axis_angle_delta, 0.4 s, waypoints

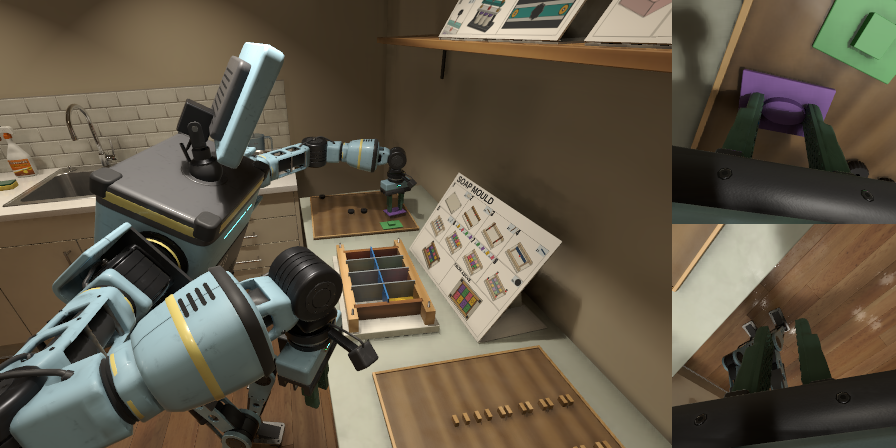R 420 -360 200, 0 0 -100, -24 -97 0, 22. L 542 572 39, 0 0 -100, -87 -50 0, 36. Base. Camera 519 -677 674, -15 86 -49, 99 15 -4

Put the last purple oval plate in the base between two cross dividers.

right position: 0.0 0.0 0.0
left position: -0.7 -5.2 7.0; rotation: 0.09 -0.05 -0.99 1.5; gripper: 0.1
base: 0.0 0.0 0.0
